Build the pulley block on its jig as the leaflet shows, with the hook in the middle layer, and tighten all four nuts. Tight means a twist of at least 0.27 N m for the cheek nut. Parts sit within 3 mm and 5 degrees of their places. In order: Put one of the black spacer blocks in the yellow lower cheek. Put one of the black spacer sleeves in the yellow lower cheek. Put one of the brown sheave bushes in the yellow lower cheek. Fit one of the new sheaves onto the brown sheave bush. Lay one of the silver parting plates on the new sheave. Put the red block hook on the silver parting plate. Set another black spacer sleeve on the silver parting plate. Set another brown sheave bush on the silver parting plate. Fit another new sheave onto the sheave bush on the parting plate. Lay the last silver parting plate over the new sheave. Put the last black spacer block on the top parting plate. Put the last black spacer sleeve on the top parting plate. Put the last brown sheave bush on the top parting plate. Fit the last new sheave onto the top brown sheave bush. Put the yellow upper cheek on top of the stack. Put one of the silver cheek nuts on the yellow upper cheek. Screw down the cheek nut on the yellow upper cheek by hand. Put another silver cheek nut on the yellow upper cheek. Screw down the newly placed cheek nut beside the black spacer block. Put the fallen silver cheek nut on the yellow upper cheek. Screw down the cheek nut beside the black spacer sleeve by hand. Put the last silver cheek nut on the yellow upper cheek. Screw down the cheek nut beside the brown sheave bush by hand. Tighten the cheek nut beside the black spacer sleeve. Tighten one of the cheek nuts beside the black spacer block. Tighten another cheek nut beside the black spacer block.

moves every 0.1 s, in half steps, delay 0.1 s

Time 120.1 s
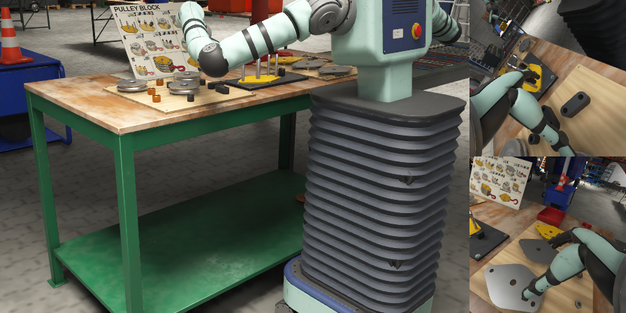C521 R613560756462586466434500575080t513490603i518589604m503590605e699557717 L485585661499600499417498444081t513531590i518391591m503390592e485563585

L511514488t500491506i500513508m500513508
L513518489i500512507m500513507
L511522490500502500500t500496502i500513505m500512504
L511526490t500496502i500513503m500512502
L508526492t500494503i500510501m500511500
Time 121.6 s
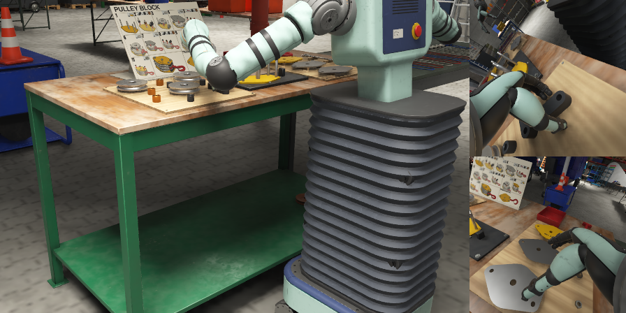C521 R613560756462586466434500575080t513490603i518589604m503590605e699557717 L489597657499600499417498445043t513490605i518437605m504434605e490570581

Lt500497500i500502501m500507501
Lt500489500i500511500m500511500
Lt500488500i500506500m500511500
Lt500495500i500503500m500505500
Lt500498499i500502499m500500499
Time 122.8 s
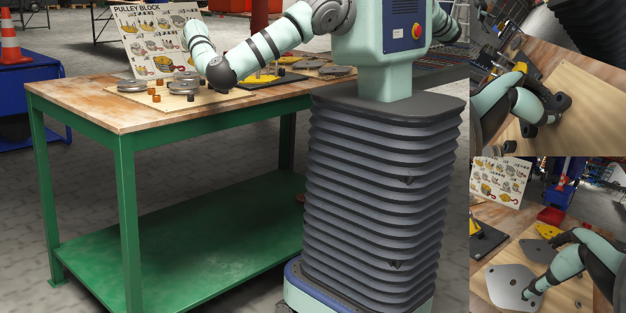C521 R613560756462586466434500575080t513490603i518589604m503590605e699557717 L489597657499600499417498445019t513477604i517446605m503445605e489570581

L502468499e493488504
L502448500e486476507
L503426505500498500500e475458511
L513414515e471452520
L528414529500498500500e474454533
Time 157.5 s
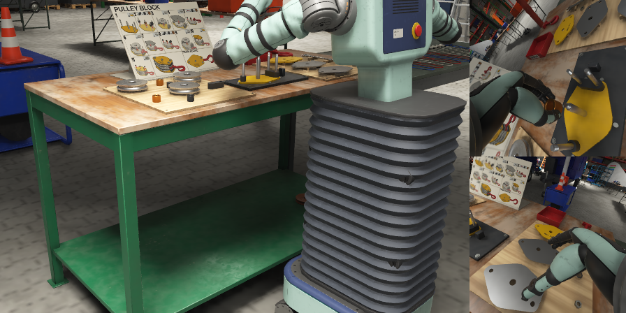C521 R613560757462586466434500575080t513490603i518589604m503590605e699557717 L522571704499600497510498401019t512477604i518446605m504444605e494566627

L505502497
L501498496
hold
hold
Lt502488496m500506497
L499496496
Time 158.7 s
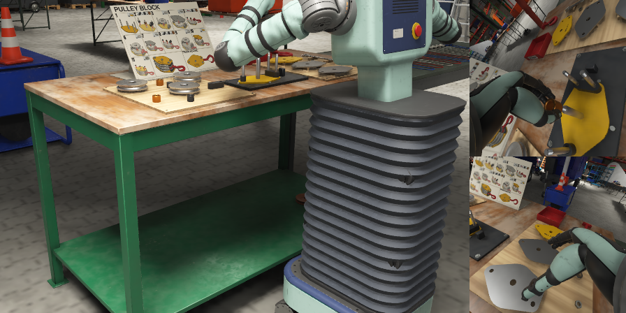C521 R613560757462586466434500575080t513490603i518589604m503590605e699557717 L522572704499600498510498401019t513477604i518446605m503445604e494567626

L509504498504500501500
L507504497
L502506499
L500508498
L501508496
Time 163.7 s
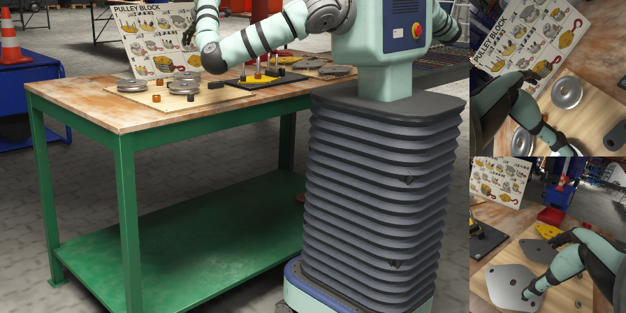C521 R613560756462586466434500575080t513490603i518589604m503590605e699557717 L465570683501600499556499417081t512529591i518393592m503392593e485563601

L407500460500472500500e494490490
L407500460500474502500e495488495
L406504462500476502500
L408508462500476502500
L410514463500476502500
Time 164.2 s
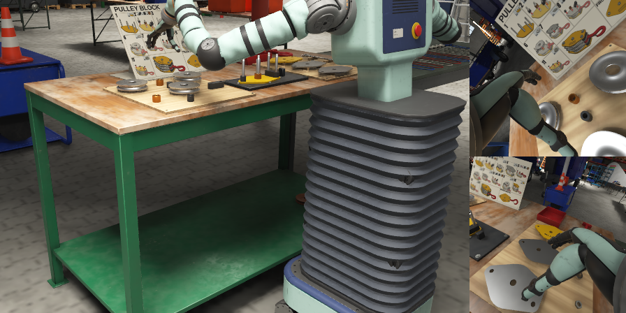C521 R613560756462586466434500575080t513490603i518589604m503590605e699557717 L439571673502600499575498434081t513529591i518393592m503392593e483560598

L412520463500478502500
L418530466500480502500
L426540472499482504500
L449546480499486504500
L472546487500490502500
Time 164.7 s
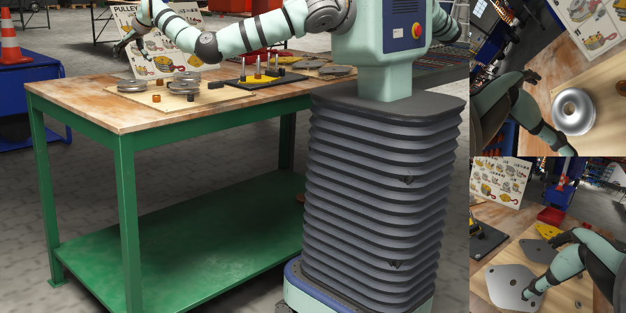C521 R613560756462586466434500575080t513490603i518589604m503590605e699557717 L415579664503600499587497450081t513529591i518393592m503392593e482556601

L489528495
hold
hold
hold
hold
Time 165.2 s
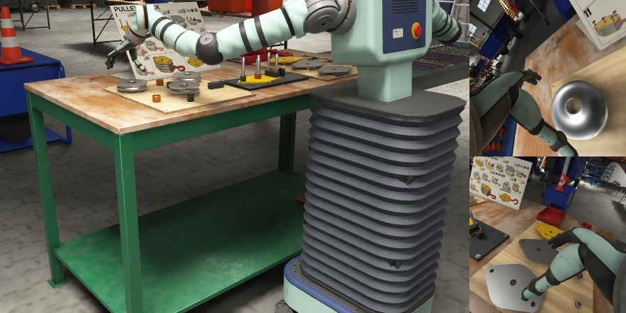C521 R613560756462586466434500575080t513490603i518589604m503590605e699557717 L411585663502600499589497454081t513529591i518393592m503392593e482557602

hold
hold
L502498499
hold
L502496499
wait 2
Le497492495
L502496500e490476483
Le487462476
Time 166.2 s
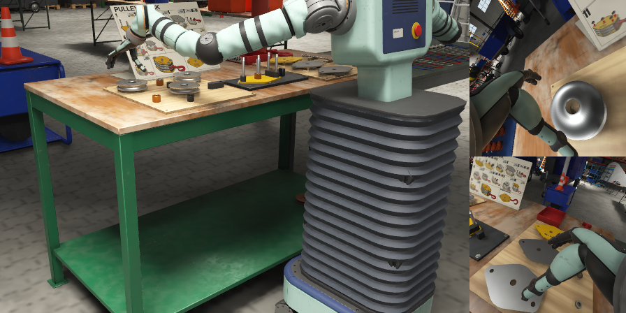C521 R613560756462586466434500575080t513490603i518589604m503590605e699557717 L411586663502600498589498454081t513529591i518393592m503392593e481555600

L500496498502500500500e487456478
L501496496e489456479
Le487454487
Le490454491
Le493458494
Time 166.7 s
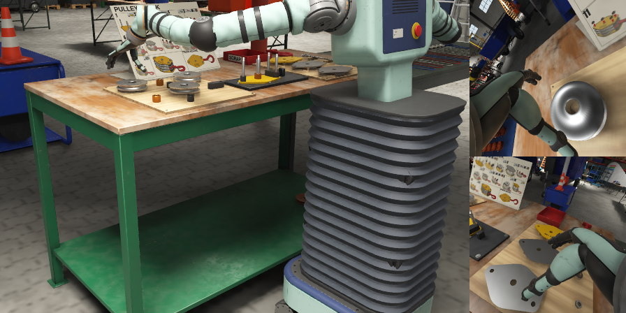C521 R613560756462586466434500575080t513490603i518589604m503590605e699557717 L411586663501600499589498454081t513529591i518393592m503392593e478545595

Le494468499
hold
hold
hold
L507510506
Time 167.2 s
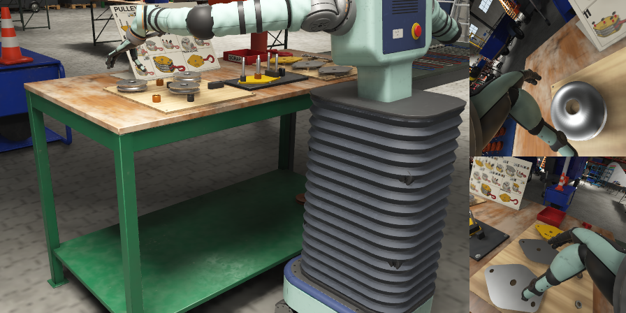C521 R613560756462586466434500575080t513490603i518589604m503590605e699557717 L411585663502600499589498454081t513529591i518393592m503392593e477538594

L513526515
L513538515
L511546513
L507540506
L504528501
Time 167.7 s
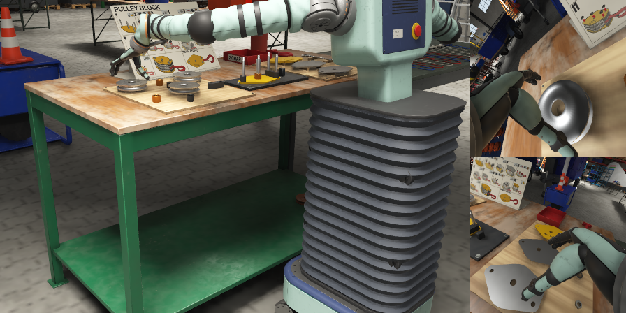C521 R613560756462586466434500575080t513490603i518589604m503590605e699557717 L413594667502600499589498454081t513529591i518393592m503392593e477542596

L502514499
hold
hold
hold
L503498497t500495504i500504503m500506504
Lt500490507i500510507m500511508
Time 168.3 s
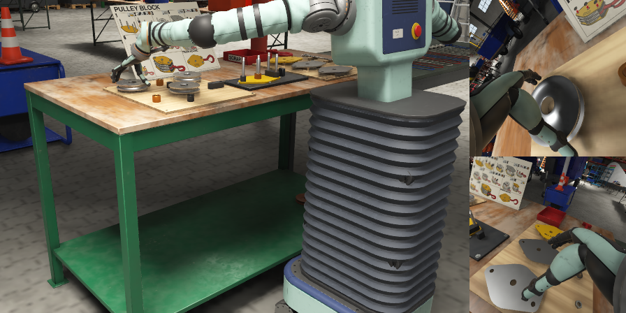C521 R613560756462586466434500575080t513490603i518589604m503590605e699557717 L414598667502600499589498454081t513528592i518393592m503392593e478544597

L503498497t500489508i500510508m500512509
Lt500496504i500510507m500512507
Lt500506495i500511506m500512505
Lt500502498i499503501m500501500
Lt500497501i499502500
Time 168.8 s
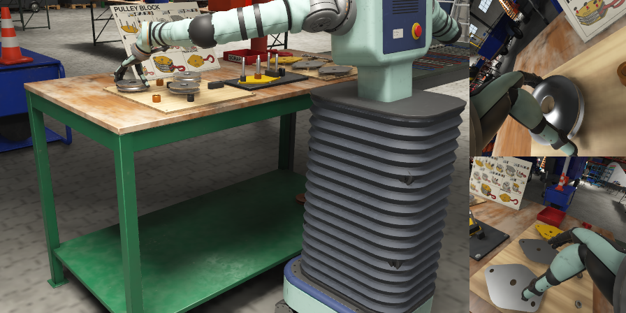C521 R613560756462586466434500575080t513490603i518589604m503590605e699557717 L414598667501600499589498454081t513527594i518406601m503408604e478544596

Lt500492505i499501500m500498499
Lt500492504i500501501m500502501
Lt499494503i500503502m500504502
Lt499495502i500505503m500504502
Lt499495502i500507503m500505501
Lt499494502
L500498498t499493502i500508503
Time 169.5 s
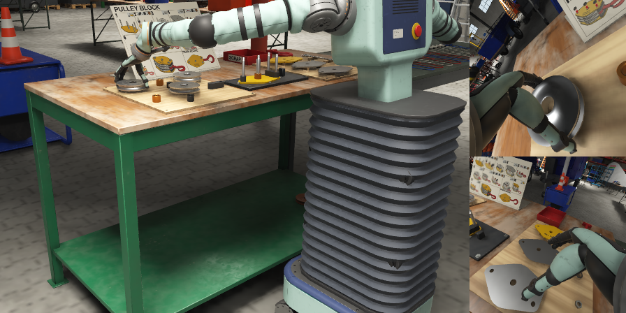C521 R613560756462586466434500575080t513490603i518589604m503590605e699557717 L414598667501600499589498454081t513518599i518404601m503406603e478544596

hold
L500496498t499492503i500509503m500506501
L500494498
Lt499491503i499510503m500507501
L502492499t500490503m500508501
L502488499t500489504i499510504
L502486499t499489504i499511504m500509502
L502486499t498488504i500512504m501510502
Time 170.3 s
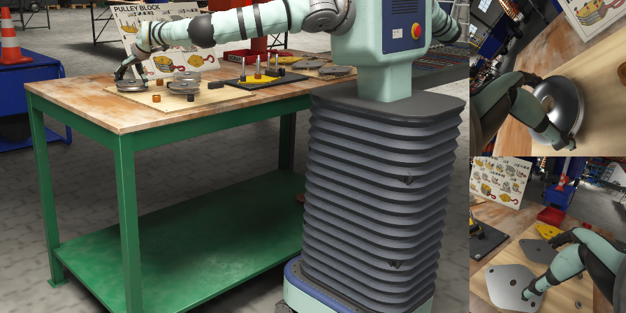C521 R613560756462586466434500575080t513490603i518589604m503590605e699557717 L414598667502600499589498454081t513517599i518405600m503406603e478544596

L502486499t499486504i500513504
L502486499t499484505
L502488499t499483505i499513504m500510502
Lt499482505m500511502
hold
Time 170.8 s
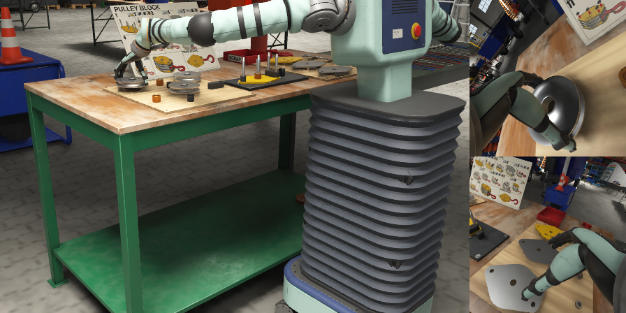C521 R613560756462586466434500575080t513490603i518589604m503590605e699557717 L414595667502600499589498454081t513518599i519406601m504407604e478543596

hold
L500480498
L500460498
L506442499
L518428502
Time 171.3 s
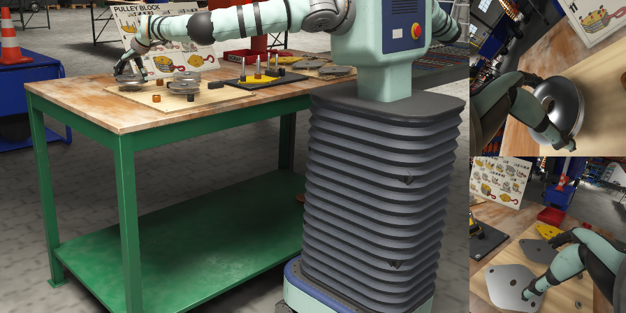C521 R613560756462586466434500575080t513490603i518589604m503590605e699557717 L414592667502600499589498454081t513518600i519406601m503407604e477541595

L540420512
L561422520498502500500
L581440529e500468492
L594460536500502500500e498474500
L600476538500504498500
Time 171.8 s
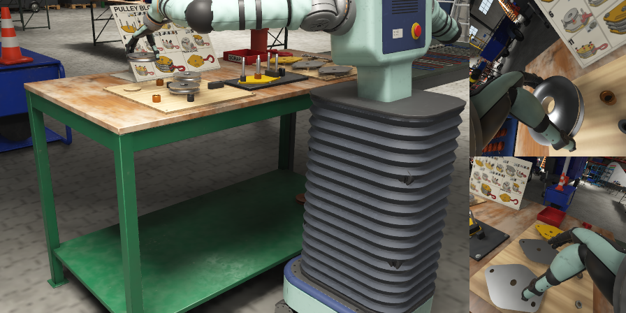C521 R613560756462586466434500575080t513490603i518589604m503590605e699557717 L426574671501600499588498453081t512518600i519406601m503407604e477533591

L602486536
L602490536
L607494535500504500500i498514504m501512502
L609494536
L607494535499504498500
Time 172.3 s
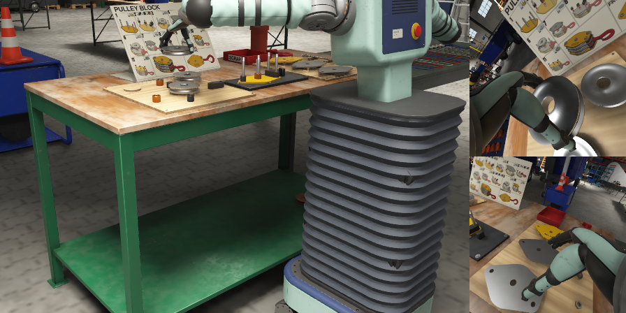C521 R613560756462586466434500575080t513490603i518589604m503590605e699557717 L454571681501600499587499451081t513518600i518406601m503407604e476530594

L605496535499504498500
L602496536
L602496538500504498500
L600496540
L602496538500504500500
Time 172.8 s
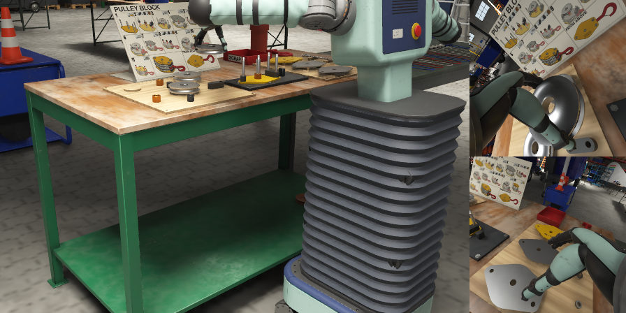C521 R613560757462586466434500575080t513490603i518589604m503590605e699557717 L483571691501600499586498449081t513518600i518406601m503407604e477531608

L606496537
L604496537
L597494533500502498500
L586498528
L571502523500502500500
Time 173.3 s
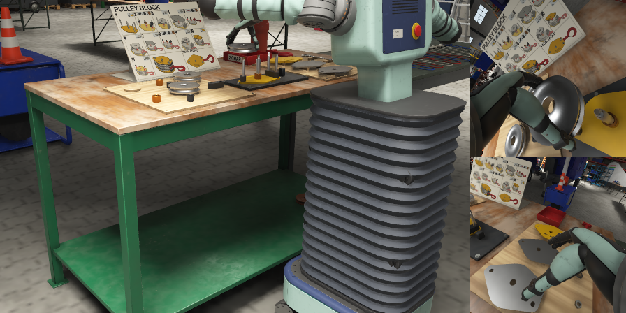C521 R613560757462586466434500575080t513490603i518589604m503590605e699557717 L511571702501600499585498447081t513518600i518406601m503407604e484527630

L548508515500502500500
L529512507
L514506501
hold
L501496496
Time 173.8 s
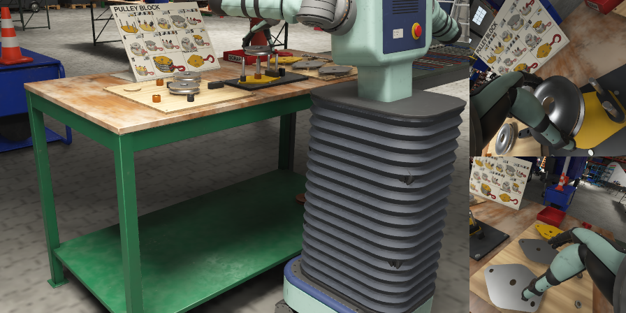C521 R613560757462586466434500575080t513490603i518589604m503590605e699557717 L523574707501600499584498446081t513518600i518406601m503407604e490527640

hold
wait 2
L499494496
Lt498483504i499513504m501513501
L499494496
hold
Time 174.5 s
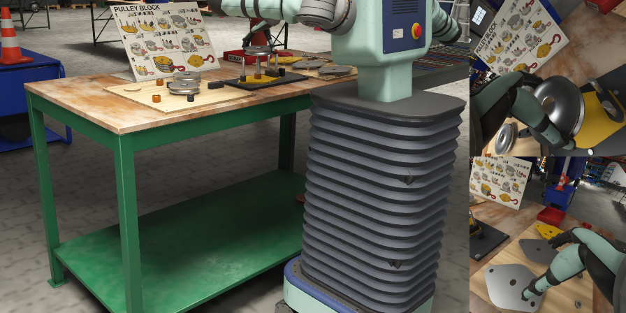C521 R613560757462586466434500575080t513490603i518589604m503590605e699557717 L523574706501600499584498446081t513517600i518406601m503407604e489527640

hold
L499508494498500501500e503516503
L499522494495500503500
L499534496495500503500
L499540496
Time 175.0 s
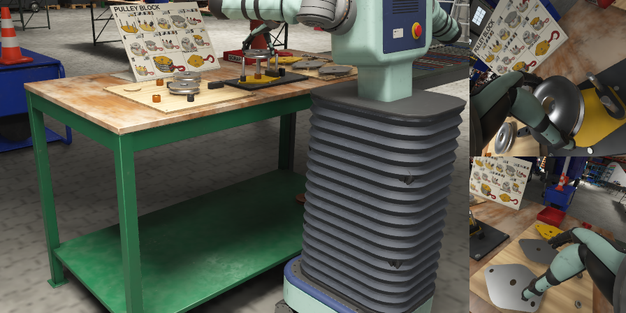C521 R613560757462586466434500575080t513490603i518589604m503590605e699557717 L523578706500600496584498446081t513517600i518405601m503407604e490529640

L501544496
L500540498
L499534496
L499526496t497485504m501514502
L501512496
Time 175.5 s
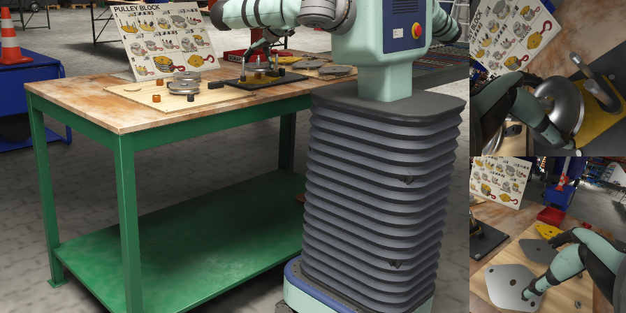C521 R613560757462586466434500575080t513490603i518589604m503590605e699557717 L523590706500600495584498446081t513517600i518405601m503407604e491537640

hold
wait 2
L500496498502500500500
L502496499
L502498499501500502500
L502502499
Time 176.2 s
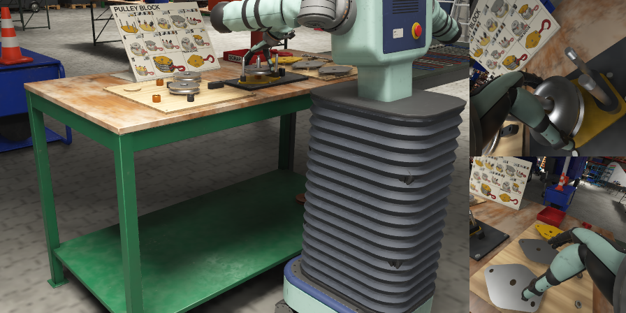C521 R613560757462586466434500575080t513490603i518589604m503590605e699557717 L523591706499600496584498446081t512517600i518406601m503407604e491539640

L501504496502500499500
L499504496505500495500
L497504495512500493500t499485504
L497506493519500488500
L498506491524500487500
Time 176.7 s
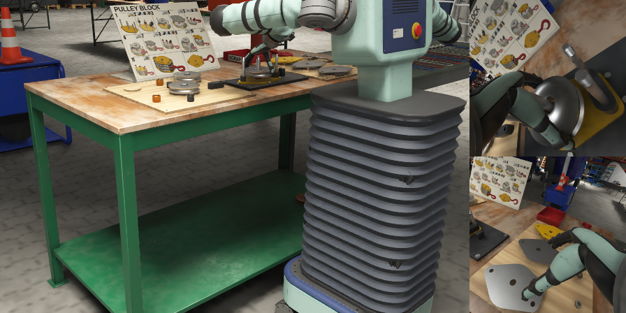C521 R613560757462586466434500575080t513490603i518589604m503590605e699557717 L523594706502600501584499446081t512517600i518406601m503407604e490542637

L497506493524502487500
L499506496517502490500
L501508496508500494500
L500510498
L500492498500500502500
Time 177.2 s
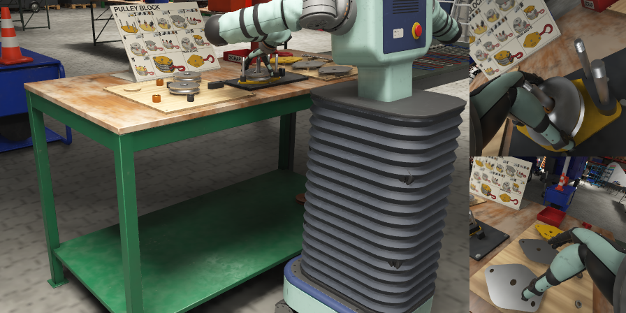C521 R613560756462586466434500575080t513490603i518589604m503590605e699557717 L523596706512598517584499445081t512517600i519406601m503407604e487548629

L501488496500500502500
L500494498
hold
hold
Lt500485504i498512504m502515502
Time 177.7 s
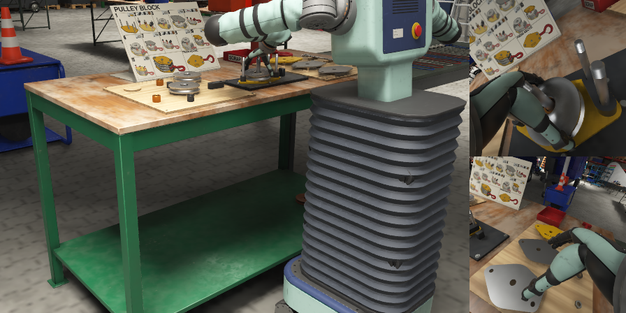C521 R613560757462586466434500575080t513490603i518589604m503590605e699557717 L523595706512598517584500445081t512517600i519406601m503407604e487548629

R500498498 Lt499490504i499507503m501509502
R500504498 Lt500499501i500501501m500501501
R501510496 L501492496t500500499i500500499m500499499
R501512496 L501488496t500500499i500499499m500498499
R501514496 L501480496t499502499i500497498m500498498
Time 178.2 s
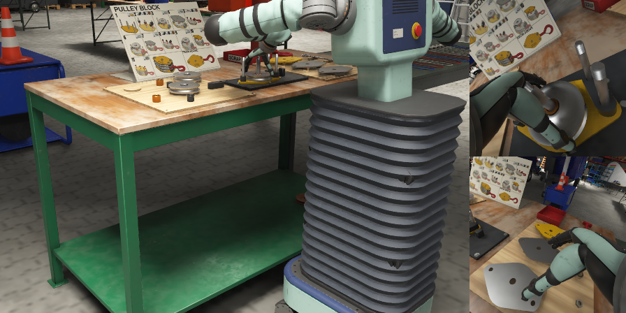C521 R613562757462586466434500575080t513490603i518589604m503590605e699558716 L523595706512598517584500445081t512518599i519406601m503406604e487547629

R502516499 L501462496t500503498i500496498m500497498
R502520499 L500442498t499506496i500492495m500491493
R500524498 L500422498t499509493i499489492m500488490
R501526496 L510412502500500498500t500507495i499492494
R503528497 L538422513500504498500t502504496
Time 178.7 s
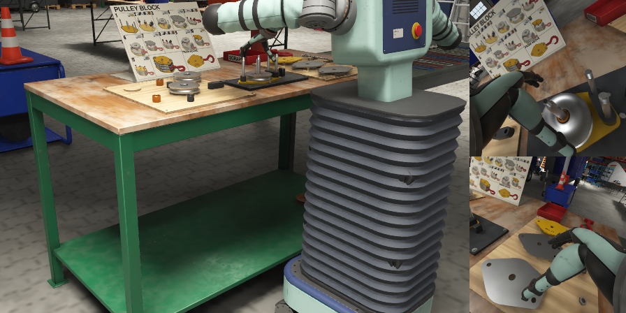C521 R613569757462586466434500575080t513490603i518589604m503590605e698562714 L523580706512598518584500445081t511526594i518396595m503396596e485540630

R503530497 L562444523500506498500m501498499
R502530499500502500500e491528488 L577470532500508498500
R502528500 L584488536502510499500
R500526500 L588494535502510499500
R499526496 L593496534503510497500
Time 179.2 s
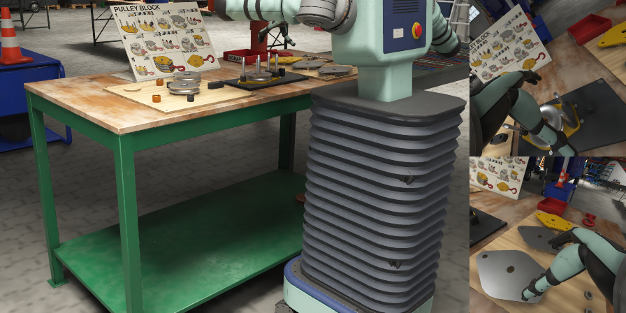C521 R614578757462586466434501575080t513490603i518589604m503590605e697568710 L543570714515597517580499440081t513529591i518393593m504392593e494531644

R501524496 L597496535503510497500
R500520498 L594496536505512497500
R500518498 L592498536505512497500
R500514498 L588506537503510497500
R500512498 L586514537503510495500e569528537
